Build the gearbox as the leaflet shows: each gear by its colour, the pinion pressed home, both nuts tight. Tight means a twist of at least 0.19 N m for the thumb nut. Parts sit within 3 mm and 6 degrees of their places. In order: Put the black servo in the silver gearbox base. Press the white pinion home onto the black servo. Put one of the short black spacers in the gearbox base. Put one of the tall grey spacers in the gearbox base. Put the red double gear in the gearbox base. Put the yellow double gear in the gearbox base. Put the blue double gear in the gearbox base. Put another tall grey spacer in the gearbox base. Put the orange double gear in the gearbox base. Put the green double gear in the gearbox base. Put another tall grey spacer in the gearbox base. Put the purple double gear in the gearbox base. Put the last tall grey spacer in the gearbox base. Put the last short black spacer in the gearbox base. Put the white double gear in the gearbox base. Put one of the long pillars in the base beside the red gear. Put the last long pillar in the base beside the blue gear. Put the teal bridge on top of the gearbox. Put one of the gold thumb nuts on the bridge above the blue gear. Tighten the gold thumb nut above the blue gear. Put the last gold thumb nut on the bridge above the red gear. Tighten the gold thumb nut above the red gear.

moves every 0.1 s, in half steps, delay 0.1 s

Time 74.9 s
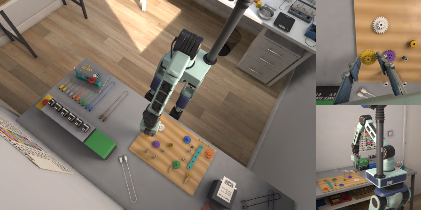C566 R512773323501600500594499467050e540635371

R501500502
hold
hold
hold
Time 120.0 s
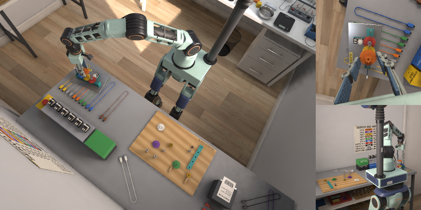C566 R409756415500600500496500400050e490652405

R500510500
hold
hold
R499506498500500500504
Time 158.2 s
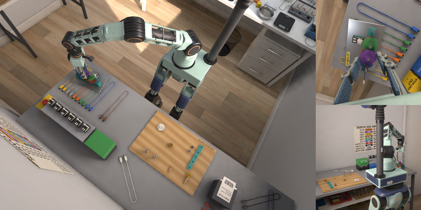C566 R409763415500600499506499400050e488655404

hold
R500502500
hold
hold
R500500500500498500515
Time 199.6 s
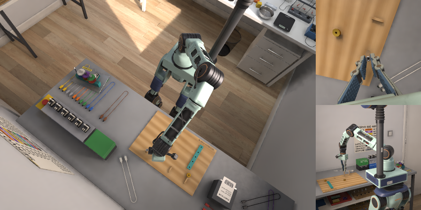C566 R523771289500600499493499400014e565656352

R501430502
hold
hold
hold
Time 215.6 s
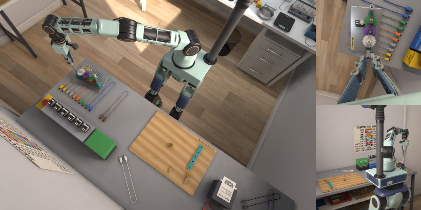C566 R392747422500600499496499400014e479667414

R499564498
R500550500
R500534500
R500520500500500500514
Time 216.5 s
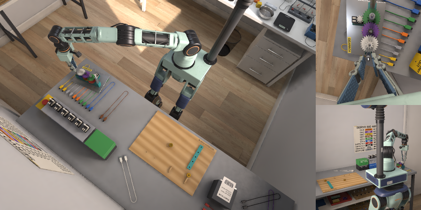C566 R392761422500600499496499400020e478674412

R500484500
R503466498
R521452485500496500500
R545450467500492500500
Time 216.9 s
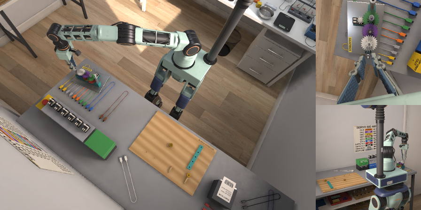C566 R393756421500600499497499400020e478672412

R574466449500490500500
R597488437500486500500
R606502428502484499500e578422434
R608504427502484499515e577436442
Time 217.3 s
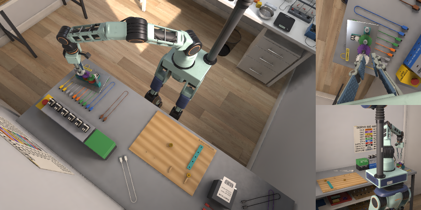C566 R410751409499600499506499400020e490653401

R606506431500486497500e574444456
R605508434500484497500
R604510432500484497500
R606510428500486497500
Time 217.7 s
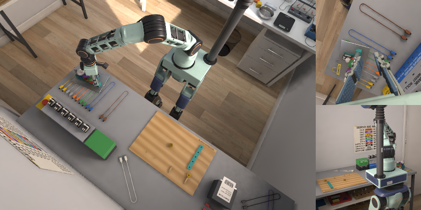C566 R434752394499600499518499402035e508639391

R604510429502486499500
R603508430502484499500
R606508431500484497500
R607508430500484497500e565476485
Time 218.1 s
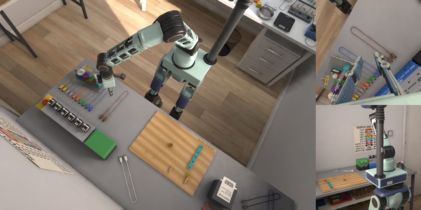C566 R457754378499600499529500404035e524630387

R604508429500486497500e563482484
R603510428499484498500e561484488
R604510429499484498500
R604508429499484498500
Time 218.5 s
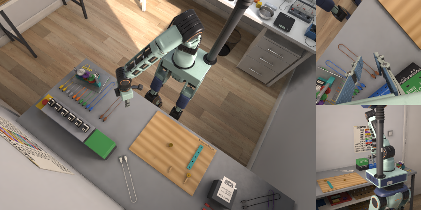C566 R480756362499600499541500409035e538625384

R602510429502484499500
R603512428502486499500
R606512428499486498500
R607512430499484498500
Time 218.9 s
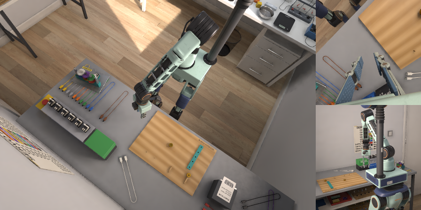C566 R503759347499600500551500414035e551624381

R607512430499484498500
R606512428499484498500e555512480
R604514429499484498500
R606516428500484500500
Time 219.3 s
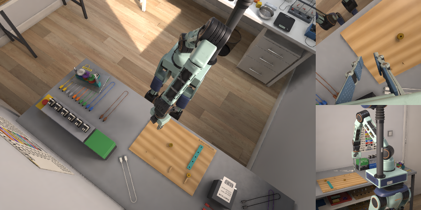C566 R527761331500600500561500421035e562626378

R606516428500486500500
R604516432499486498500
R604518432499484498500
R601518432499484498500
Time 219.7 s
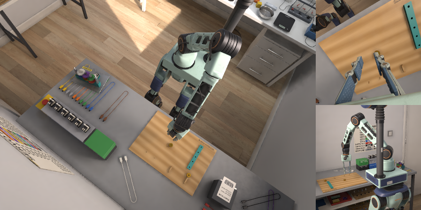C566 R550765315500600500570500428035e574631372

R603520430499484498500
R603522430497484500500e550544474
R595526436497486500500e547548473
R583526445499488498500e537548473
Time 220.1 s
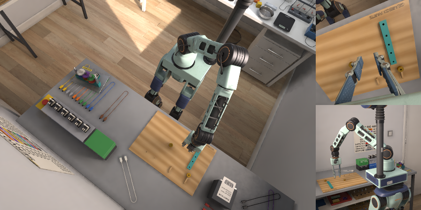C566 R573770300500600500578500437035e585640366

R565528453499490498500
R547528466497494500500
R526524481497496500500
R513518491
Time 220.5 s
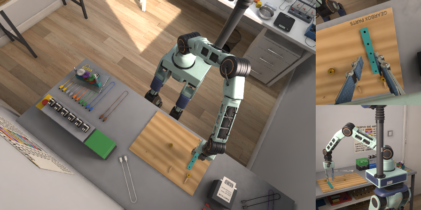C566 R586776291500600500582500442035e592651360

R505510496
hold
hold
hold
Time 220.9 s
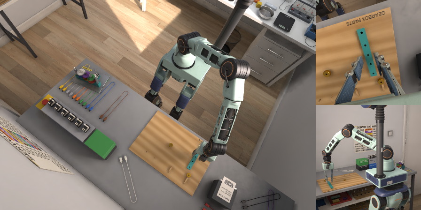C566 R587778291500600499582500443035e592653359

R498514501
R498530501
R500534500
R500526500
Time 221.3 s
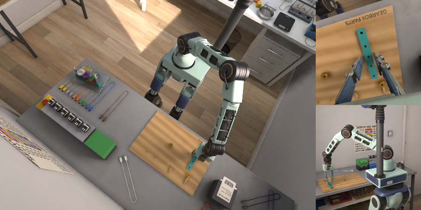C566 R587782291500600499582500443035e592654358

R498516501
R499508498
hold
R500502500
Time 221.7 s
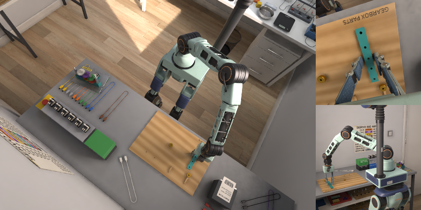C566 R587785291500600499582500443035e592657357

R500500500500500500479
hold
R500500500
hold
hold
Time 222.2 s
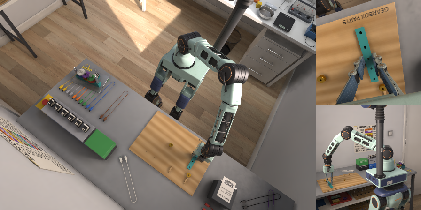C566 R587785291500600499582500443023e592657357

hold
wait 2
R501452502
R501412502
R500430500
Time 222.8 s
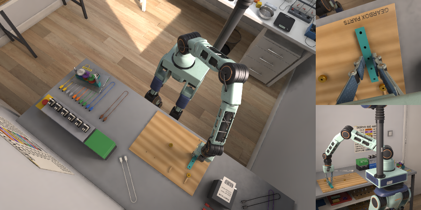C566 R587782291500600499582500443023e592654358

R500478500
hold
hold
R492488506500502500500
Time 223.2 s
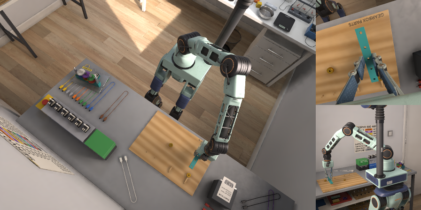C566 R587773291500600499582500443023e592650361

R479476515500504500500
R452468532500510500500
R426466551502516499500
R408470564502520499500e465448533
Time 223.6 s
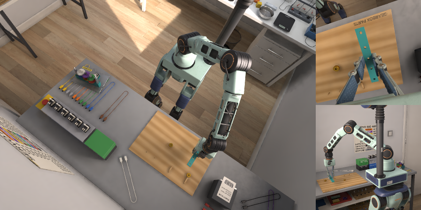C566 R582768294500600499580500440023e590644364

R400476570502522499500e465452533
R398480571503524500500
R396482571501522502500
R397484570501522502500
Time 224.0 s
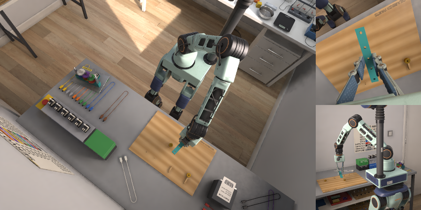C566 R560763309501600499569499427023e581633371

R398484571503522500500
R397484572503522500500
R398486574501524502500
R398486574501524502500
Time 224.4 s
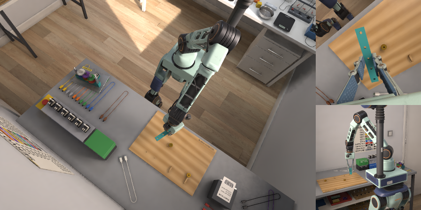C566 R538759325501600499555499417023e570626377

R398488574501522502500e459488518
R395488573500522500500e458492513
R396488571500522500500e455496510
R396490571501522502500e453498510
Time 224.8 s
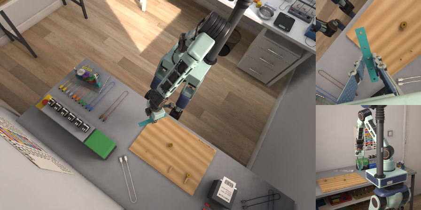C566 R515756341500600499540499408023e560622382

R396490571501524502500e450502506
R396490571501524502500
R397492572503522500500
R395492573501522502500
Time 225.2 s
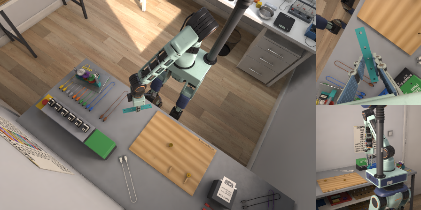C566 R491754357500600499523499403023e548623384

R394492575501522502500
R395492573501522502500
R394494575501524502500
R394494575498524501500e432530502
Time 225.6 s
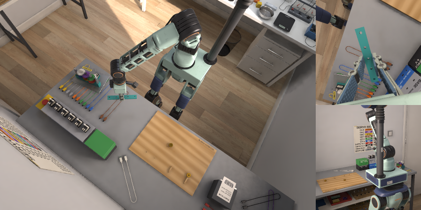C566 R468752374500600500506500400023e535626384

R395494573498522501500
R395494573501522502500
R397496572501522502500
R397498570500524503500
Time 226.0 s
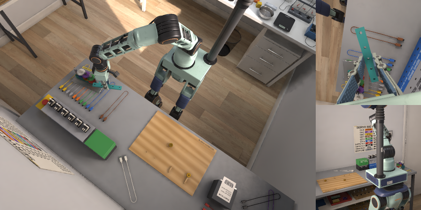C566 R445751390501600500488500401023e518634386

R397498570500524503500
R403500568501520502500
R413502561500518503500
R431506548500516503500e450546526
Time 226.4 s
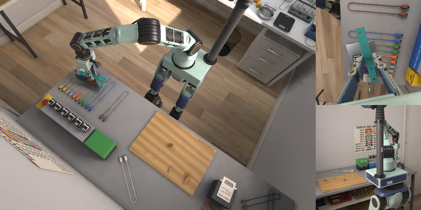C566 R422751406501600500472500404023e501645392

R448508538500512503500e462540520
R468510523
R483510515501504502500
R494508505
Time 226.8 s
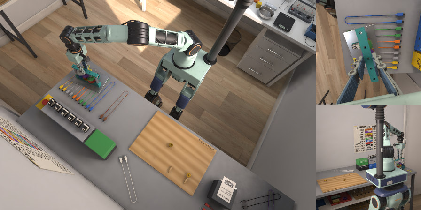C566 R410752414500600499463499407023e492654397

hold
hold
R500498500
hold
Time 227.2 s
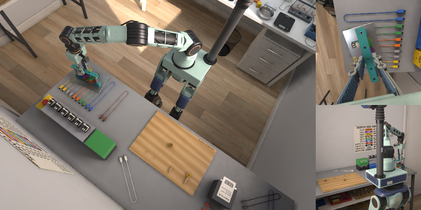C566 R409753415499600500462500408023e491655397

R498502501
R498506501500498500500
R500508500
R500508500
R500510500
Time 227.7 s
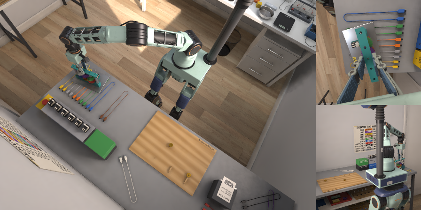C566 R409754415499600500463500407023e491655398

R500510500
hold
hold
hold
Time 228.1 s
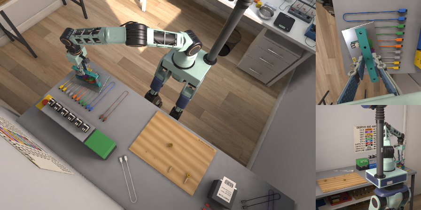C566 R409756415499600500463500407023e490656398

R500506500
R500510500
R500510500500498500500
hold
R500502500500502500500
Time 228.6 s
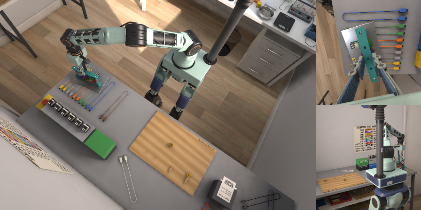C566 R409758415499600500463500407023e490657398

R500502500500504500500
R500502500500500500500
R498502501500496500500
R498502501500498500500
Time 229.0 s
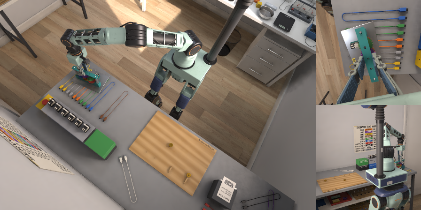C566 R409758415499600500462500407023e490657397

R498502501500504500500
R500504500
R500504500500498500500
hold
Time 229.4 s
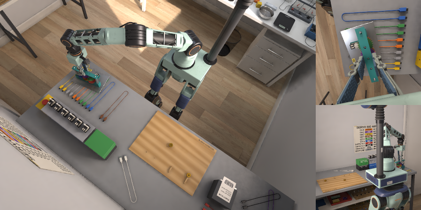C566 R409759415500600500462499408023e489657398

hold
R500500500500500500514
R500500500500500500507
hold
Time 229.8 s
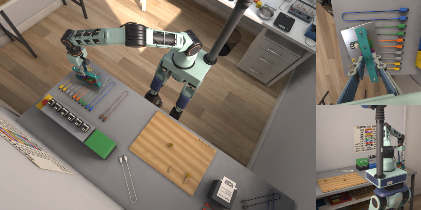C566 R409759415500600500463499407024e489657398

hold
hold
hold
R500486500
R503468498
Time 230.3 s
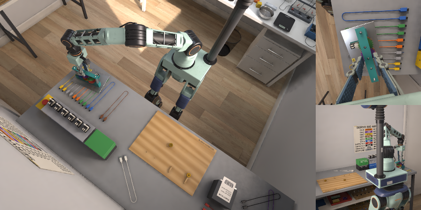C566 R409759415500600500463500407030e489657398

R520454483500494500500
R540452466500486500500
R570470447500476500500
R591494431500470500505e573442457
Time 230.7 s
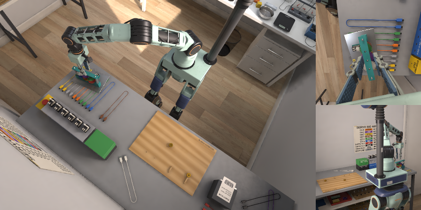C566 R415749410499600499470499405031e495650396

R598508424502468499500
R598512424502466499500
R599514426500466497500
R601514424500468497500
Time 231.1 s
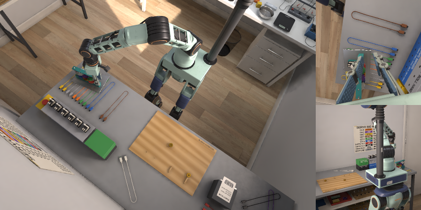C566 R437751393499600499495499400032e511638388

R598516424502468499500
R598518424500466500500
R596516425499468498500e557480486
R596516425500468497500
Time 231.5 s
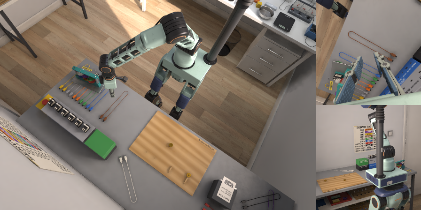C566 R459755377499600499520500402036e526630385

R597518422500466497500
R598520424499466498500
R599520426499468498500
R598520427500468500500
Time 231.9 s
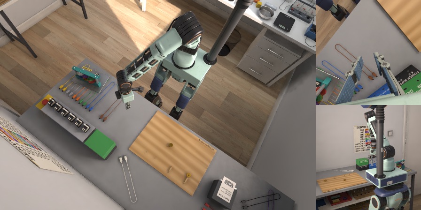C566 R481759360499600499544500410036e538627382

R598520424500468500500
R599520426499468498500e547506476
R599520426499466498500e546510474
R598522424500466500500
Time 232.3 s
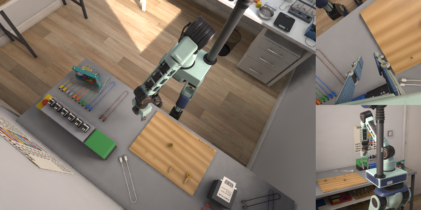C566 R503763344500600499565500424036e549627378

R600522423500468500500
R600522423499468498500
R598524424499468498500
R596526425499468498500
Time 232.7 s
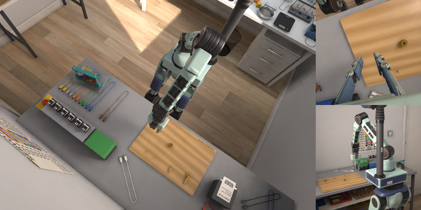C566 R525768327500600500582500442036e558630372

R591526431499470498500
R578524441499474498500
R561524451499478498500
R546524462499484498500
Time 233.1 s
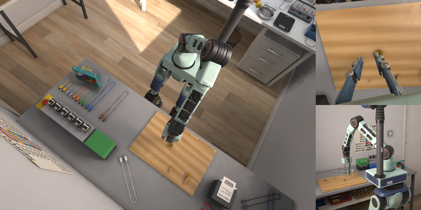C566 R543774312500600500592500461036e566637365

R528520477497490500500
R516514488498494501500e513512491
R505508496e509508496
Re502502499
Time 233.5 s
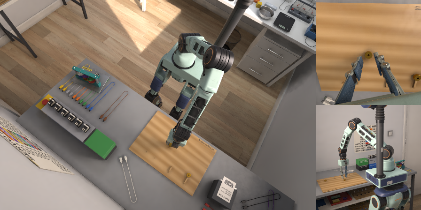C566 R549778308500600500595500468036e570641362

R500500500
hold
R500502500
R501514502
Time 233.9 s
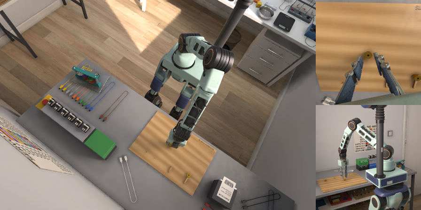C566 R549778308500600500595500468036e570641361

R500524503
R500526503
R500522500
R501516502
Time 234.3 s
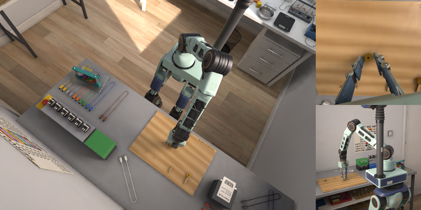C566 R549783308500600500595500468036e570644360

R500508500
R500504500
hold
hold
